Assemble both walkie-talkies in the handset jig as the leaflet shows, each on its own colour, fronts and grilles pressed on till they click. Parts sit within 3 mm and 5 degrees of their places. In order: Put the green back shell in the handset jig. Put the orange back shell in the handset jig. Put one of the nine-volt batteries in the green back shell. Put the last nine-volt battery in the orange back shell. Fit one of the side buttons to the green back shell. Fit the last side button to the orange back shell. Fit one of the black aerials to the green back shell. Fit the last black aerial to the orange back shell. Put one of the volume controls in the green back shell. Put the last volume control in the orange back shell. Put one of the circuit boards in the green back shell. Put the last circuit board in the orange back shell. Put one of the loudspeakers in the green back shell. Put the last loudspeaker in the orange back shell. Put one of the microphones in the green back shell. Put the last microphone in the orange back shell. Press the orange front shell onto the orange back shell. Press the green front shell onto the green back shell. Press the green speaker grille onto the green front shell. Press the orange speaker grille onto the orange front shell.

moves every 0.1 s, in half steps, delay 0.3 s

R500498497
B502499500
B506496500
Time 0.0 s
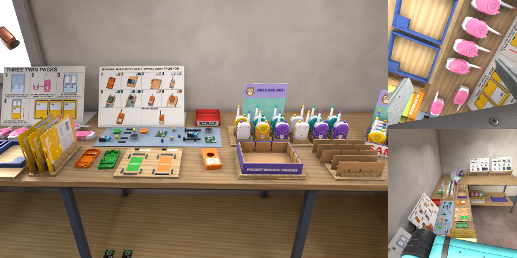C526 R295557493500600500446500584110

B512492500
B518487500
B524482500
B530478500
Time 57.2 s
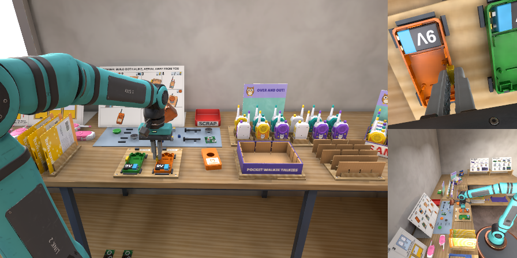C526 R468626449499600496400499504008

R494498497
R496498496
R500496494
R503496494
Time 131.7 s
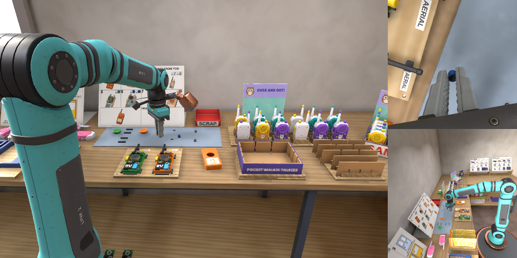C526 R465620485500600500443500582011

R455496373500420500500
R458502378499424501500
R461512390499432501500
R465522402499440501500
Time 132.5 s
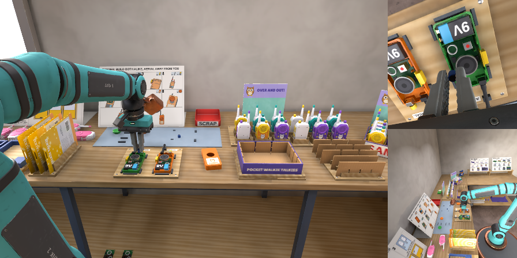C526 R451617446501600500401501511011

hold
hold
hold
hold
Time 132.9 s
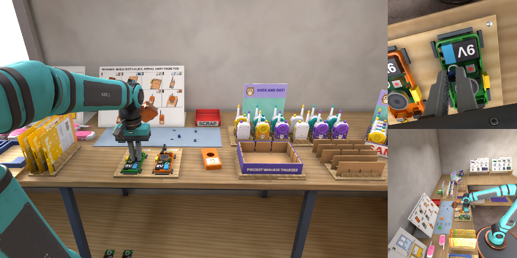C526 R450622442501600499400501504011

hold
R497500500
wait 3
R499506499499500501500
R497514497499498501500
R497518497
R500516497
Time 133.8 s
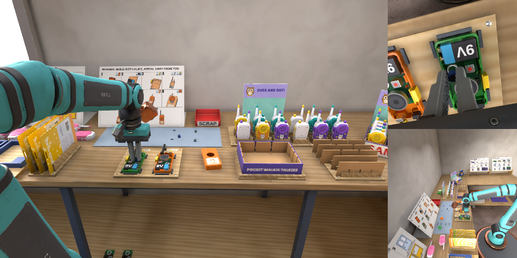C526 R450623442501600500400501504011

hold
hold
hold
R499498499
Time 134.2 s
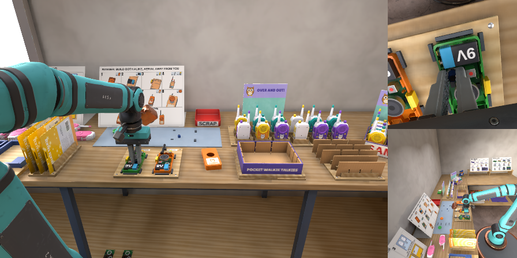C526 R450626442500600499400500503011

hold
R499498499500500500514
R499498499500500500503
hold
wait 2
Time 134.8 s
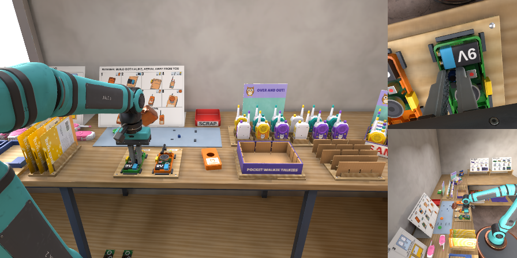C526 R450626442500600499400500503020

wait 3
R499478499
R501460504500500500504
R517448531
R537452562
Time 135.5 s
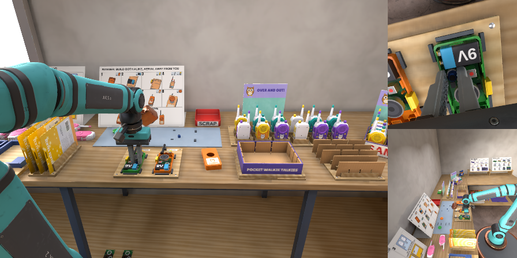C526 R450626442500600499400500503014

R555468592
R562480605
R566490612501500499500
R566494612501500499504
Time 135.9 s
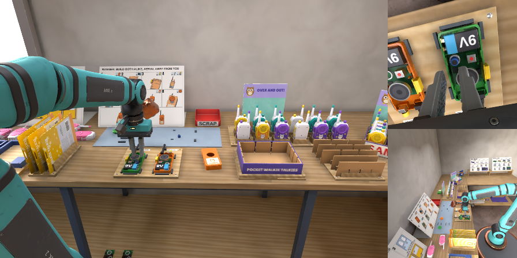C526 R452619446500600499400500503018

R566496612
R566498609
R565502608
R565504605503500500500
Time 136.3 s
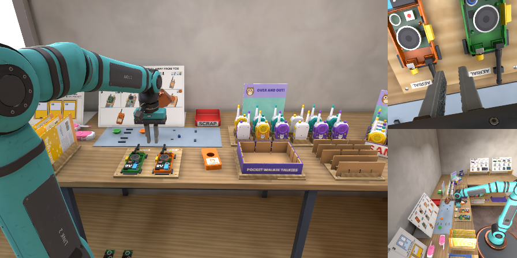C526 R463616465500600499400500503019

R560510601
R556514594
R546524575
R534530554
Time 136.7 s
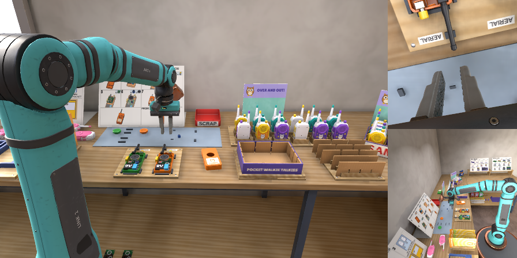C526 R475617484500600499400500503022

R518524530
hold
R501500501501500499500
hold
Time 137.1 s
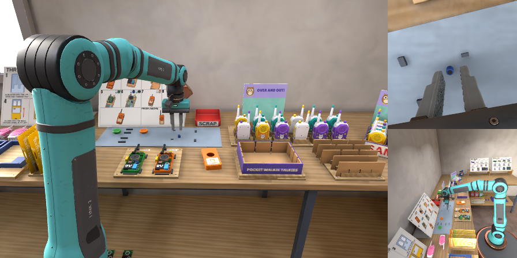C526 R483621499499600499400499503022

hold
hold
hold
R500514497
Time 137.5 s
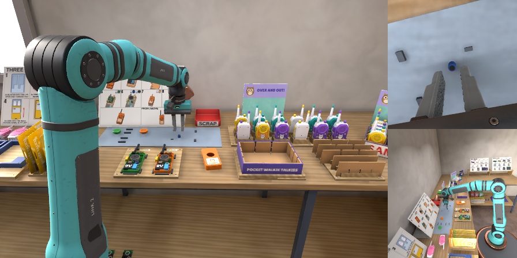C526 R484622500500600500400500503022

R500530497
R500538497
R500530497
R499516496
hold
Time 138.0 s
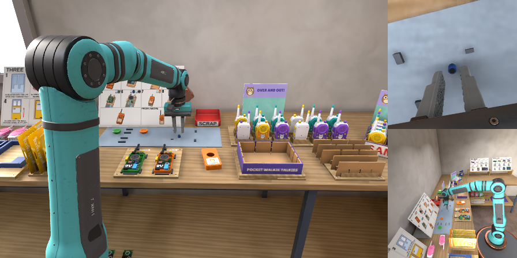C526 R484626500500600500400500503022

hold
R500498497500500500485
hold
hold
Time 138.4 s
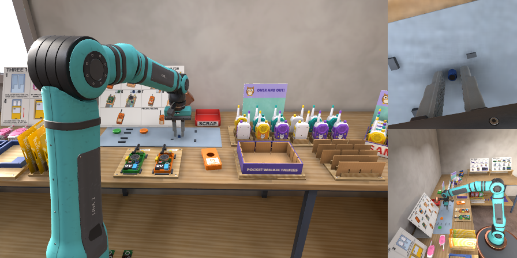C526 R484629500500600500400500503022

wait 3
R499496499500500500504
R499494499
R499484499
R499468493
R497442472
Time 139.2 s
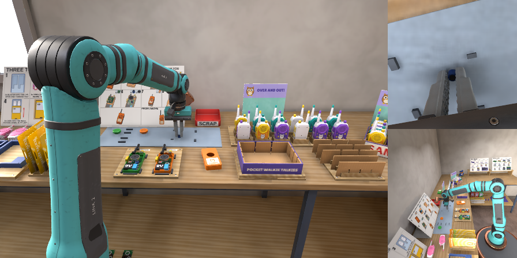C526 R484629500500600500400500503011

R493426445
R488430411
R486448387
R485470371
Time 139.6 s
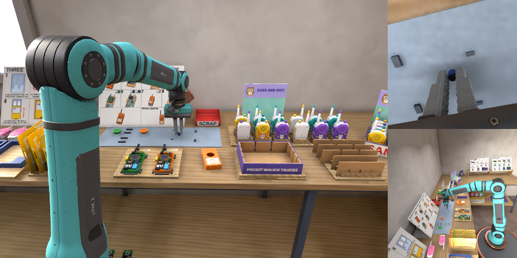C526 R484625499500600499400500503011

R483484367
R482492366
R483496370
R483502375
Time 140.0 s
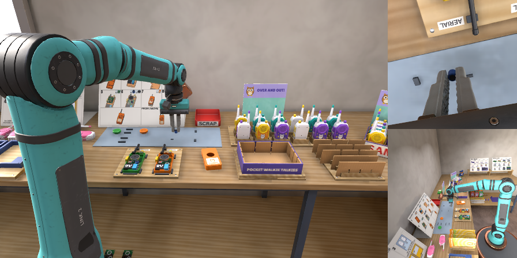C526 R482615482500600500400500503011

R485506383
R485514394
R488520405
R492532432
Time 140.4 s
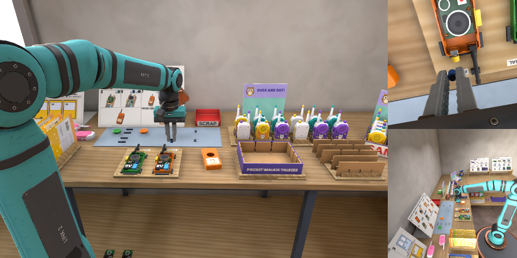C526 R480615460500600500400500503011

R494538458
R497530480
hold
hold
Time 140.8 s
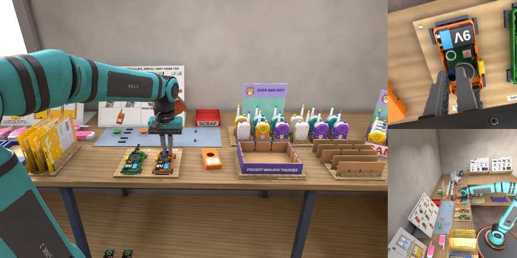C526 R477618444500600500400500503011

hold
R499508499
R499514499499500501500
R499518499
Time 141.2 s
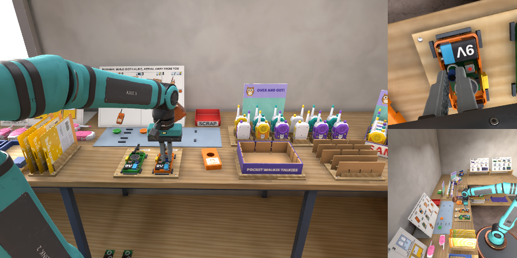C526 R477623441500600500400500503011

R499514499
R499508499
hold
hold
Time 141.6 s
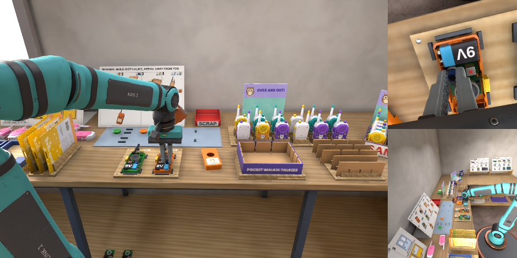C526 R477625441499600499400499503011

hold
R499498499500500500515
R499498499500500500503
hold
hold
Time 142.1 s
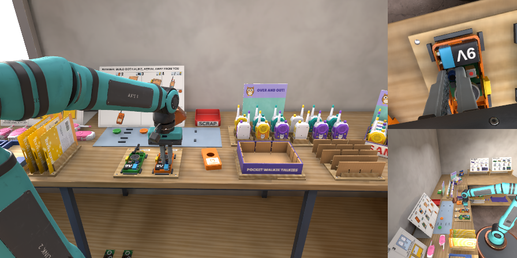C526 R477626441499600499400499503011

hold
hold
hold
hold
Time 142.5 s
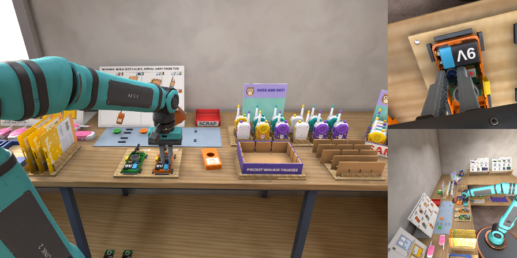C526 R477626441499600499400499503014

R500478500
R504460501500500500511
R530444510500496500500
R559446517500494500519
R590458529500490500500
R609474533501488499514
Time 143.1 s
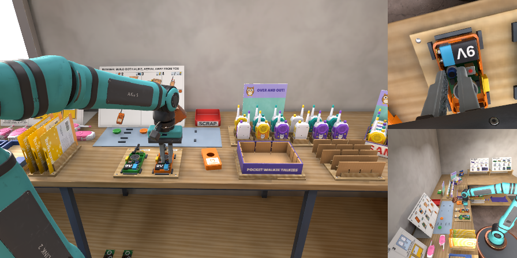C526 R477623442499600499400499503019

R616490537501488499500
R617500536501488499511
R613508534501488499500
R605516531500488497505
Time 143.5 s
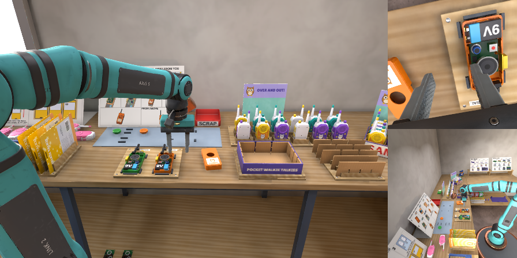C526 R490616446499600499400499498053

R581526524500490497500
R557532517
R528526509
hold
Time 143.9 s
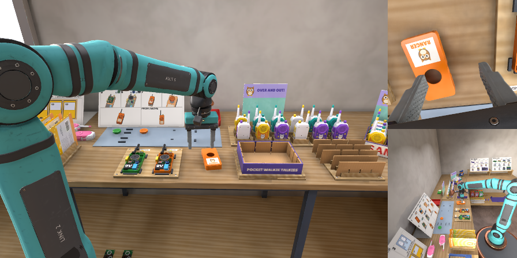C526 R510617452499600500400499491069

R501502499
hold
hold
R500520497
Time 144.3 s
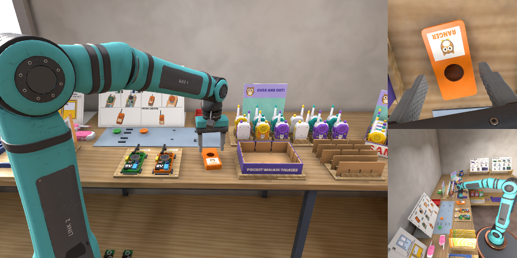C526 R517622455500600499401500488069

R499540496501498499500
R499550496
R499542496
R499524496
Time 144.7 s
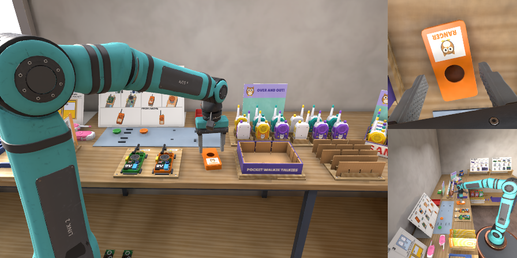C526 R517623454500600500401500488069

hold
R499500499
R499498499500500500480
hold
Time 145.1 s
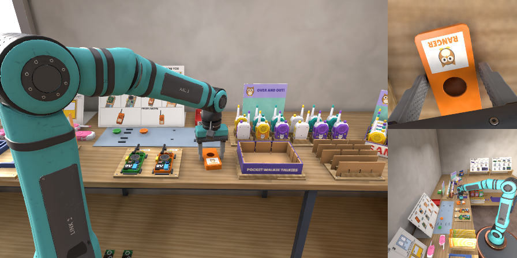C526 R517630454501600500401501487069

hold
hold
hold
hold
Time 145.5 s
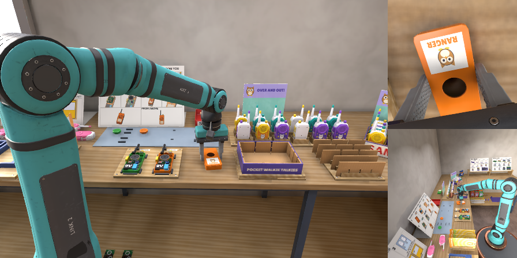C526 R517630454501600500401501487057

R499484499
R496466499
R484438496500502500500
R465420493500504500500
R436422487497508500500
R410438483494510500500
R391462478492510500500
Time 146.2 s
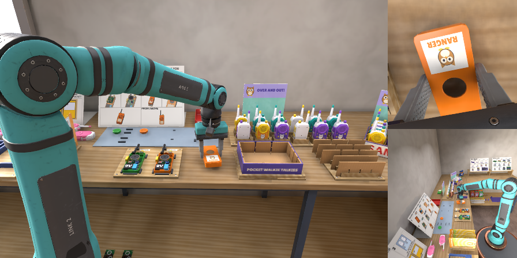C526 R516626454501600500401501488057

R383478478492512500500
R383492478493512501500
R387502480494512500500
R395510480496510501500
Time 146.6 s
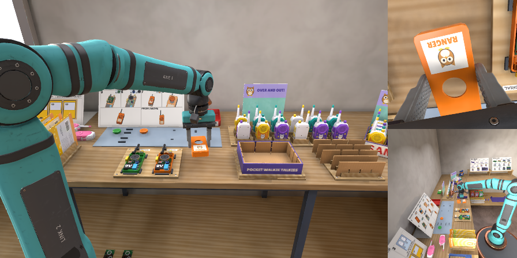C526 R503615452501600497400501493057

R408518481496508501500
R431528484496508501500
R453534490
R475528494
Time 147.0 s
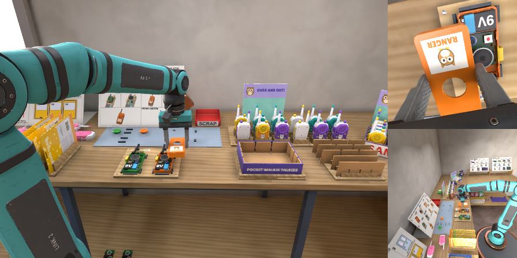C526 R484615449502600493400502499057

hold
hold
hold
R500504497
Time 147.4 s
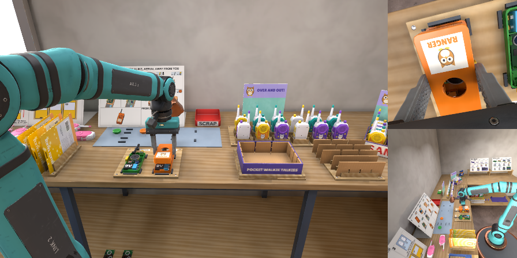C526 R474620447501600491400501503057

R499510499
R499512499
R499508499
R499502496
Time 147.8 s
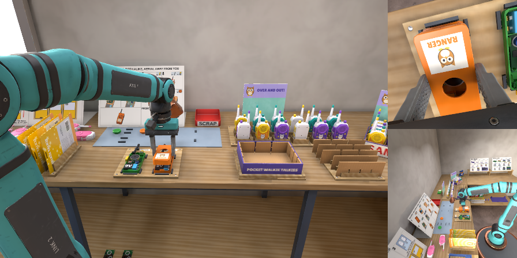C526 R474621447501600491400501503057

R500500494503500500500
R500502494507500501500
R499504496511500500500
R497506497513500499500
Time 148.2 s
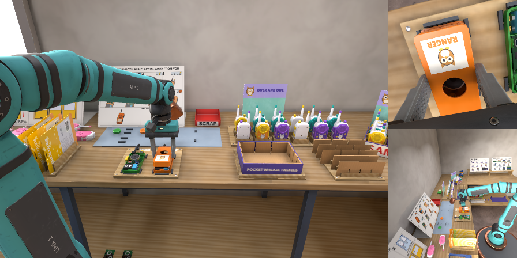C526 R474623446501600491400501503057

R497506497513500499500
R500508497
R501512499
R501516499
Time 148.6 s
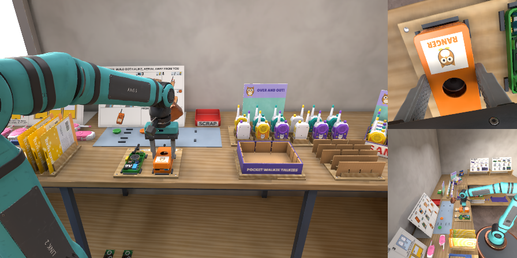C526 R474623446501600497400501503057

R501520499
hold
R499510499
hold
